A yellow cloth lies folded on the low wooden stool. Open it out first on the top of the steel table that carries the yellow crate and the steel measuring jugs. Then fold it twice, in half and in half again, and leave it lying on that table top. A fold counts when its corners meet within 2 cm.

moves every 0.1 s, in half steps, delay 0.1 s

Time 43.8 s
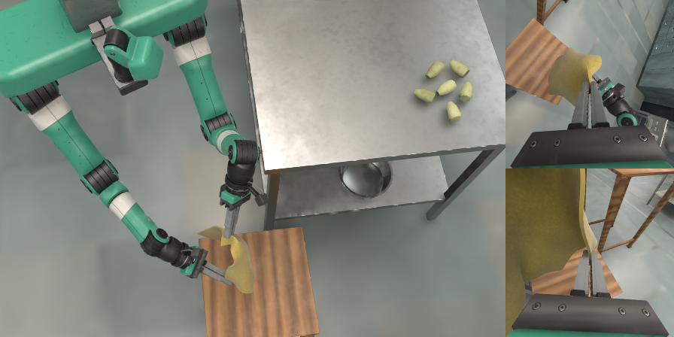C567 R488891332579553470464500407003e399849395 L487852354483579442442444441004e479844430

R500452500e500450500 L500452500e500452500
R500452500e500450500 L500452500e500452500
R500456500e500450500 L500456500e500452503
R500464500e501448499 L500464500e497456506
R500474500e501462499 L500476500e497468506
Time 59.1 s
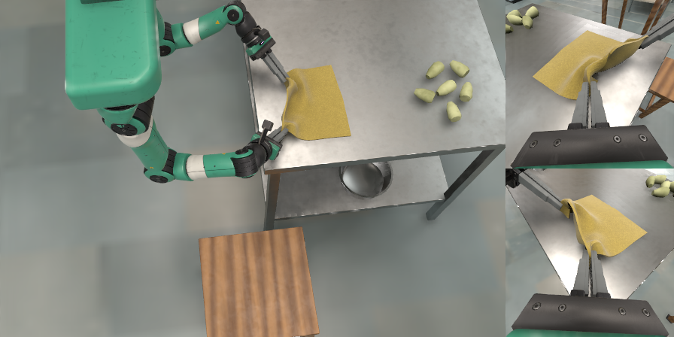C567 R526865439545558568584500445003e441844402 L528865481561558446433500426003e434843504

R489512500499498501500 L490514499
R494506500
hold
L497502500501502501500
hold
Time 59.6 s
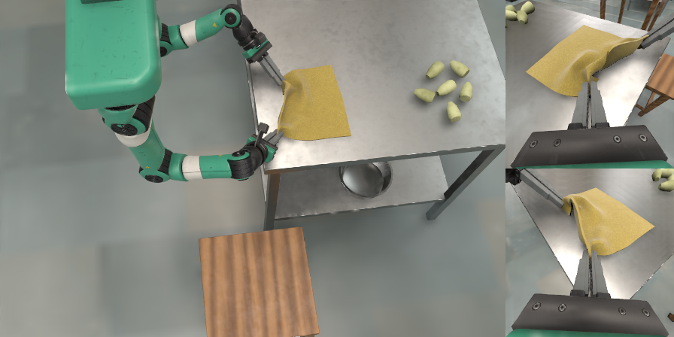C567 R523868438543559568584500446003e438844402 L526868481560558446433500426003e431844503

hold
L500502500
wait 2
R499500499 L499502501501508501500
L497502503503516503500
R497500497500500500500 L496502507506526506500
R494500497499502501500 L494502508508534506500
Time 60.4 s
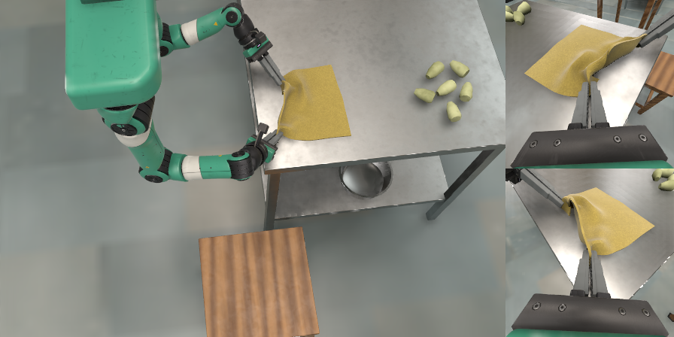C567 R523868438543559568584500446003e438844402 L526868481556559443428501430003e435843505

R493500496 L494502508508538506500
R493500496499502501500 L494502508508540506500
R496502496499502501500 L494502508508540506500
R496502496499502501500 L493502510508538506500
R494500497499502501500 L493502510508538506500
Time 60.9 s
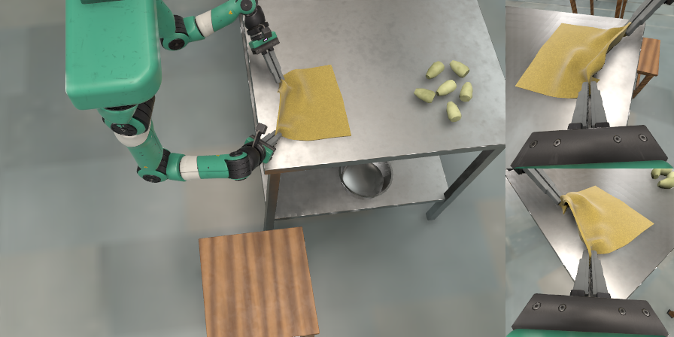C567 R522868437544560567583500445003e436845402 L525868483539564433413501451003e445840509

R493500496497502500500 L493500510508538506500
R494500497497502500500 L494500508507534504500
R496500496499502501500 L496500507506528503500
L497500506504520501500
L497500503504514501500
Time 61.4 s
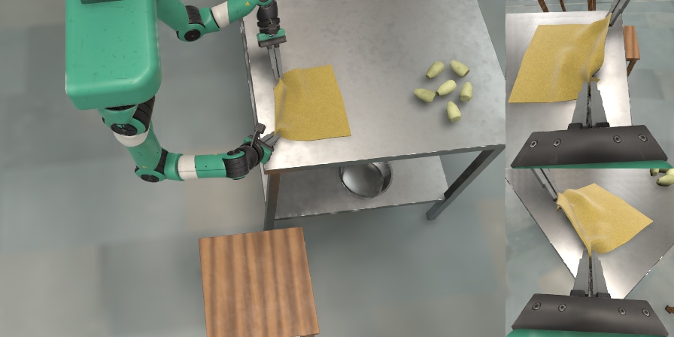C567 R521869436545561565582500443003e435845402 L524868485518568429403500475003e456835512

hold
hold
hold
R497500500500500500540 L499502501500500500540
R500500500500500500540 L499502501500500500540
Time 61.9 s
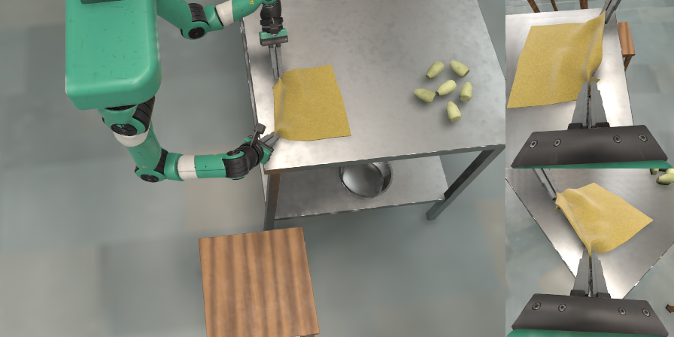C567 R521869436545561565582500443003e435845402 L523868485514569429402500481003e459834513

R500500500500500500540 L500502500500500500540
R500500500500500500539 L500500500500500500536
hold
hold
hold
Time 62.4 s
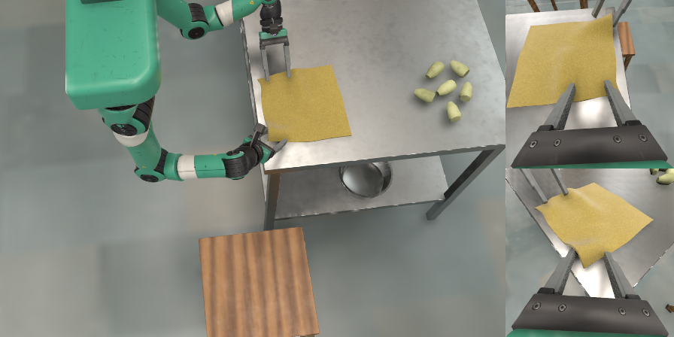C567 R521869436545561565582500443055e435845402 L523868485514569429402500481056e459834513

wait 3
R492482489 L500488506
R484460476 L499476513
R487440465499496499500 L497464523
R497436463496490496500 L497458528
R514446472494480492500 L501452530
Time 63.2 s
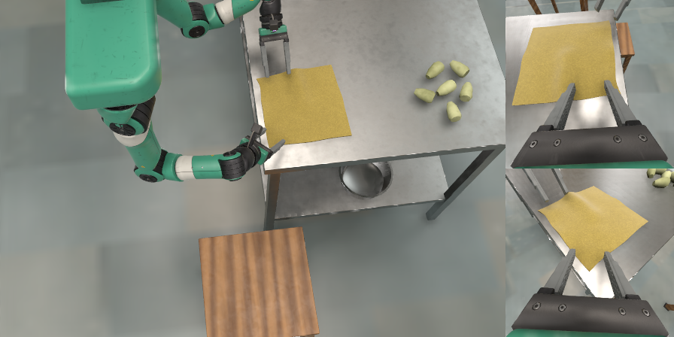C567 R518863433545561565582500443055e435845402 L523865487514569429402500481056e459833514

R528462480493470487500 L508452528
R541476490492464486500 L516458524501502493500
R549482493490462487500 L518468518503504486500
R552484496490462487500 L521476513503504480500
R552484496490462484500 L524480510503504480500
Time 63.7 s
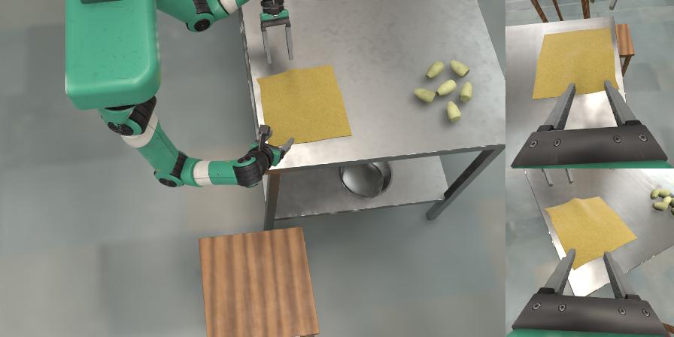C567 R525854428536562570592489463055e451842398 L525855493516570430402504482056e462830517

R552484496490464484500 L528482508503504480500
R552484496490464484500 L531482508503504480500
R554484494490464484500 L533484510501504479500
R552484496489464486500 L531484508503504480500
R545486497492470489500 L527488507503504483500
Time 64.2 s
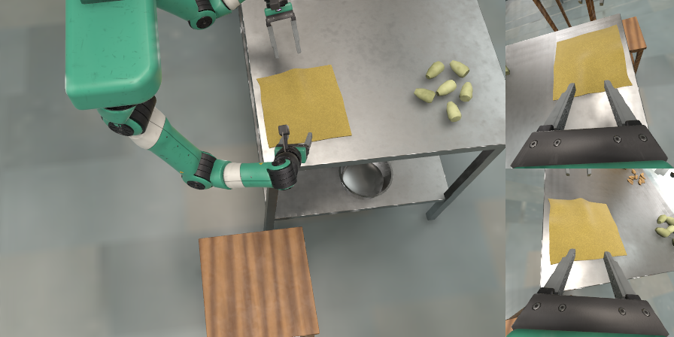C567 R537851428522563574597477492055e471835393 L531851495525568431403520485056e464829519

R537488497493476490500 L524490504503502486500
R525492497496482493500 L517492503501502490500
R517496497497488494500 L510494501500500492500
R510498499497494497500
L501500501
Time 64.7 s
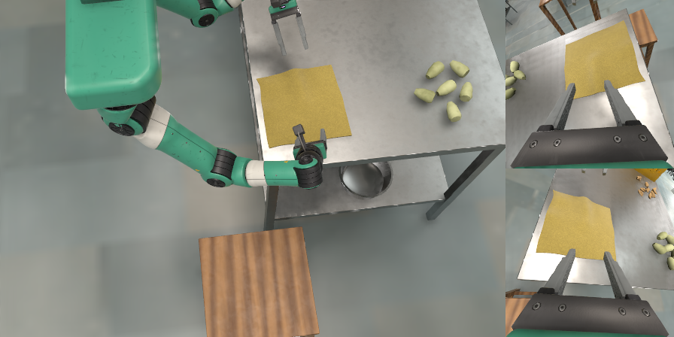C567 R545848427512565575595470511055e482826392 L536848496530566432405530487056e465828519

hold
hold
hold
R500514511494500506507 L500514489506498508506
R500530525487498513500 L501528479508496517500
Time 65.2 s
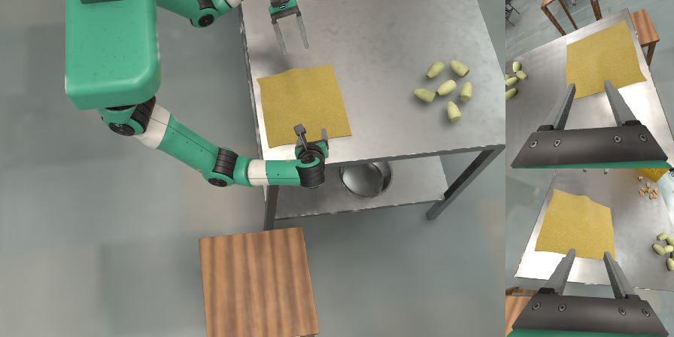C567 R545849427511567574595470513058e483826392 L536849496530567432405530487059e465828519

R503548540479498521500 L501546467513492527500
R504558549473496527500 L503558463517490534500
R504564552470496530500 L501566459520488537500
R504564552470496530500 L503566460520488537500
R503562540477498523500 L501562467516492527500
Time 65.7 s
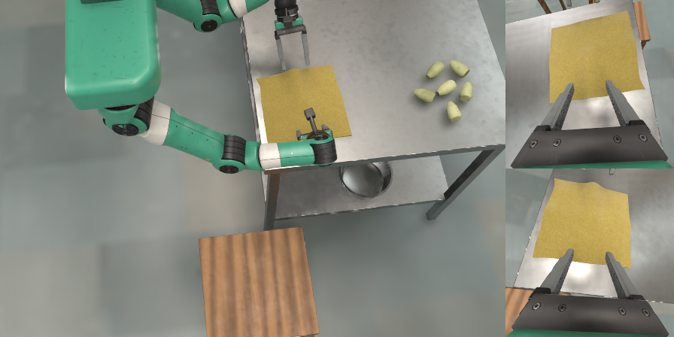C567 R546860437496579561598490519062e489822399 L537860489518579441402510483062e469826514

R500556528484500513500 L500556477510494518500
R499546513492500506500 L500546489
R499536504 L499536496503498503500
R500522500 L500522500
hold
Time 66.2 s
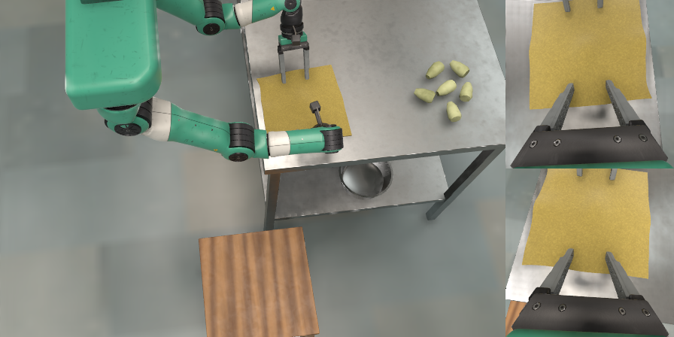C567 R546871442489584553598500520062e494816405 L537871485511584446402500480062e472825510

hold
hold
R499506499500500500490 L497508500501500501490
R499506499500500500490 L497506500501500501490
R499508499500502500490 L497506500501500501490
R497508500500502500490 L496506499500500500490
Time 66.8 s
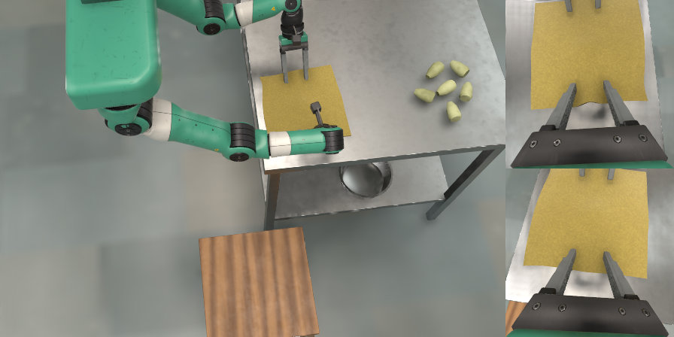C567 R546871442489584554598500520053e494816405 L537871485511584446402500480052e472825510

R496506499499500499490 L496506499500500500490
R496506499499500499490 L497506500500500500490
R496508499499500501490 L497506500501500501490
R496508499499500501490 L497506500501500501490
R497508500500500500490 L496506499501500501490
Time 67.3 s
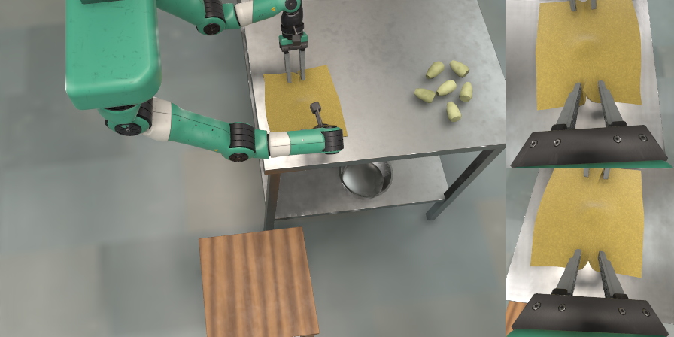C567 R546871442489584554598500520032e494816405 L538871485511584446402500480023e472824510

R497508500500500500490 L494506500500500500490
R494508500500500500490 L494506500500500500490
R494508500499500501490 L496506501500500500493
R494508500497500500493 L496506501501500501493
R494508500497500500493 L494506500
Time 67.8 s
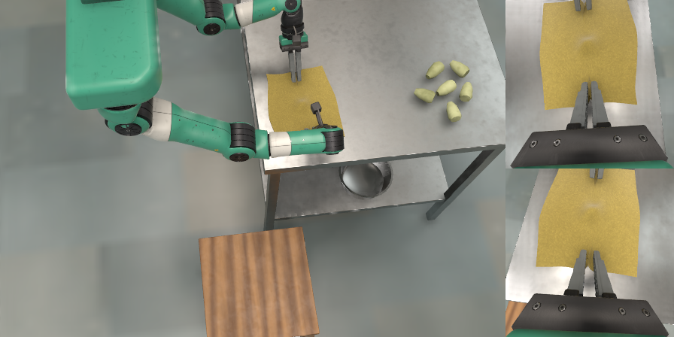C567 R546871442489584554598500520007e494816405 L538871485511584446402501480005e472825510

hold
R496508499500502500500 L494508500
L494508500500500500490
R496508499500500500490
R496508499499500501500 L494506500
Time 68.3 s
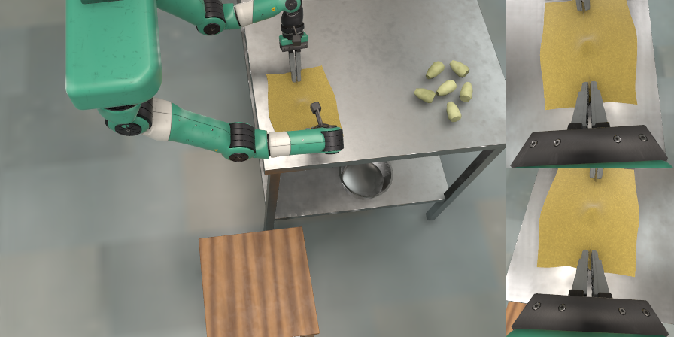C567 R546871442490584554598499520004e494816405 L538871485511584446402501480004e472825510

L494506500501500501500
hold
L494508500
hold
hold
L494506500
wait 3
L494508500
hold
hold
R496494499504500493500 L494492500500500494500
R496476499507500484500 L494476500499500484500
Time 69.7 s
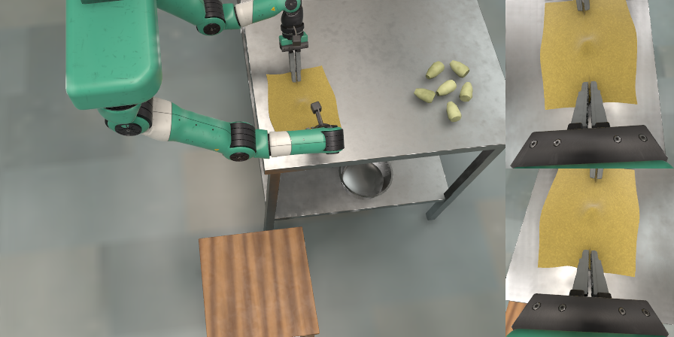C567 R546871442489584554598500520004e494816405 L538871485512584446402501480004e472825510

R494456497513500476500 L496456499496502473500
R497438494517500469500 L500440494494502466500
R493432482518500467500 L499434482494504463500
R489434463517500469500 L496434465494506466500
R483440443516502470500 L492440443496508467500
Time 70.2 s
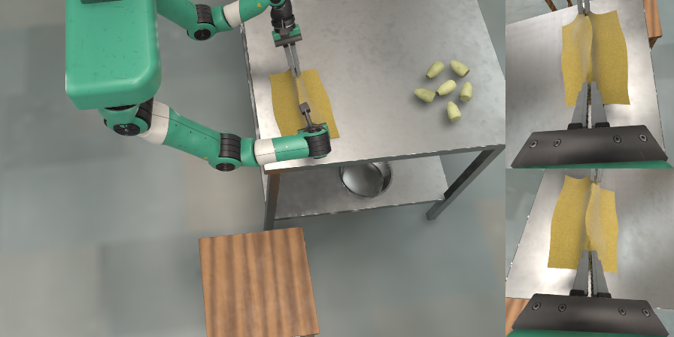C567 R545860440506578562596478519004e486825402 L537860483529578445404522481004e465830509

R480446429513502473500 L490444428496510470500
R479450419510504473500 L489450418497510472500
R476452417508504475500 L486452415497510472500
R473452417510504473500 L483454415497510472500
R467456422510502473500 L475456421496510470500
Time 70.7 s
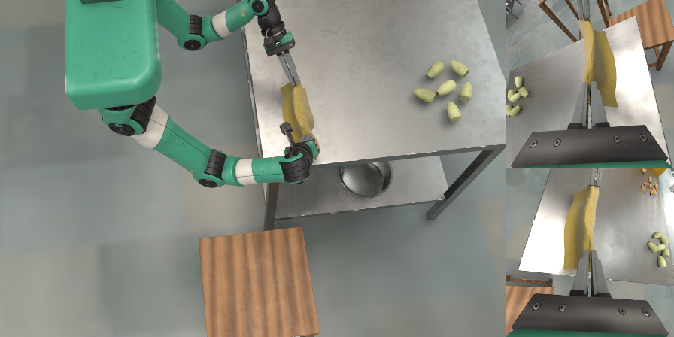C567 R541848423523569568589457514004e476831393 L535848467541569441410542487004e459835503

R455468438508502469500 L462468439499508467500
R442482456506500466500 L448482459501504465500
R439494476506500469500 L443494477501502467500
R445500490504500473500 L446500489501502473500
R460502497503500480500 L462502496500500480500
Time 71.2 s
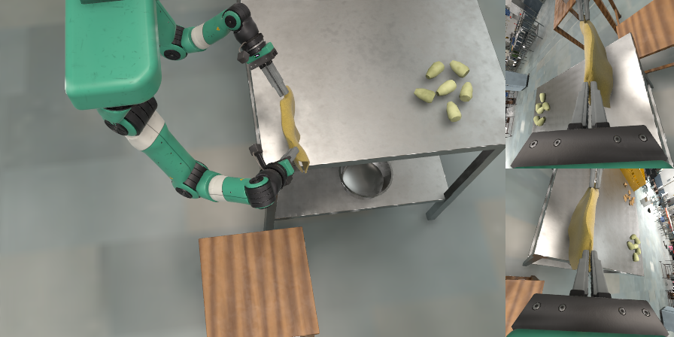C567 R530843411539558571577437509004e463837388 L525842455555558440423563491004e445841499

R473502499503500486500 L475502497501500487500
R484502499 L484502499501500493500
hold
L500500500500500497500
R500500500499500499500
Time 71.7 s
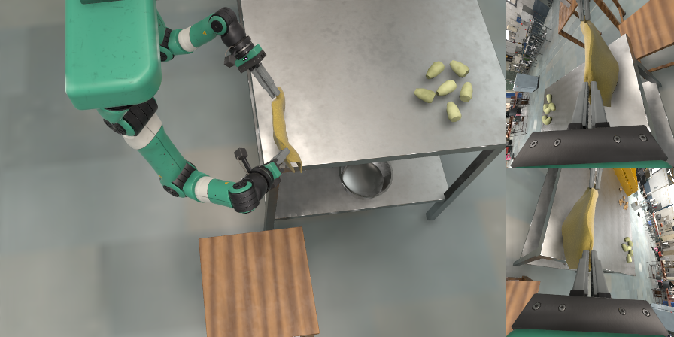C567 R525843411543554572572431508004e455841390 L520843455559554440428569492004e435843499

hold
hold
L500500500
hold
B499500500
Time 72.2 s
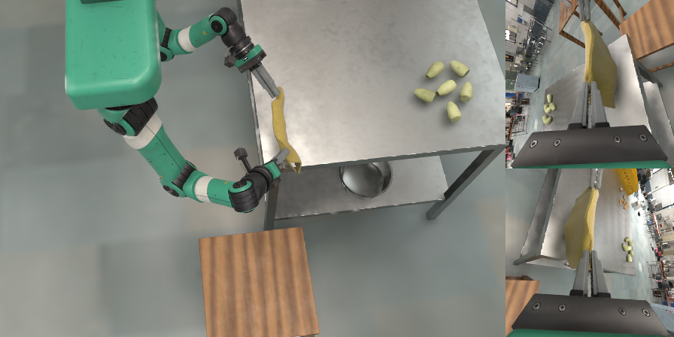C567 R525843411544554572572431509004e455841390 L520843455559554440428569491004e435843499

B491500499
B477500498
B462500498
B454500497
R497500500501500499500 B456500497
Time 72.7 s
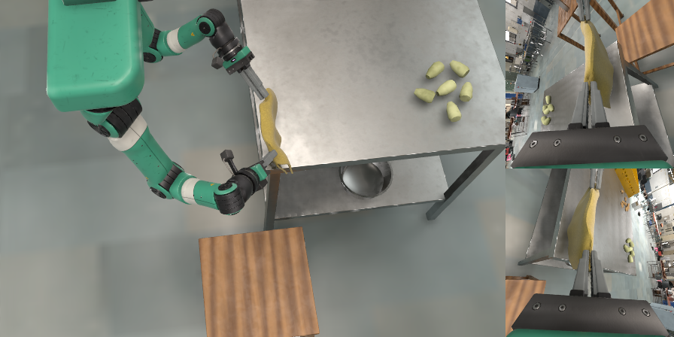C567 R511843409544554572572431508004e440841388 L506843452559554440428569492004e421843498

B466501498
B483501499
hold
hold
hold
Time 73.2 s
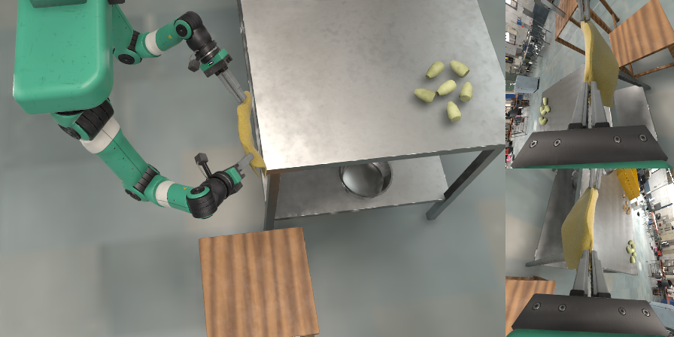C567 R502843407544553572571430508004e430841387 L497843451559554439428569492004e412843497

hold
hold
hold
hold
hold
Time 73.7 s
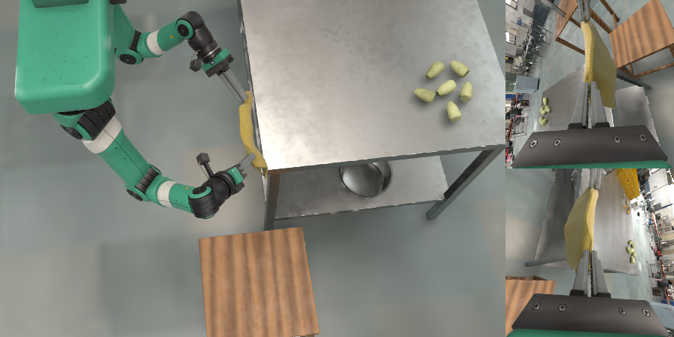C567 R502843407544554572572431508004e431841387 L497843451558554439428569492004e413843497

hold
hold
hold
hold
hold
